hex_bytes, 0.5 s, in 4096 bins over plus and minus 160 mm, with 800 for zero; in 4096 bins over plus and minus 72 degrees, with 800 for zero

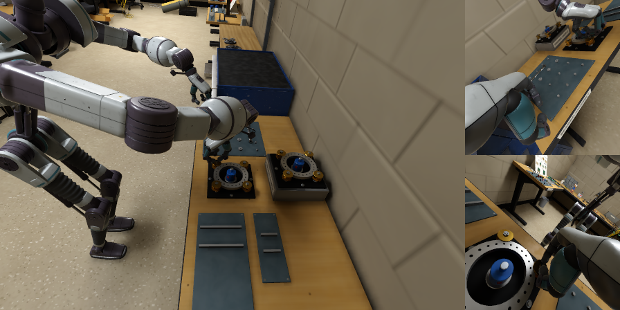R -14 700 738, 0 100 0, -96 0 -28, 0, tips 24 44 133, 27 72 136, 9 55 92. L -116 650 1124, 0 100 0, -93 0 37, 9, tips 24 -37 133, 27 -79 135, 8 -54 93. Base. Camera 1554, 6 66 75, 100 -8 0

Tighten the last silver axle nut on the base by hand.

7F57E480480580AC05FFF80C8187F880C7D47FB8018017BF800800800800800800ECC800800800800800800800800800800800800
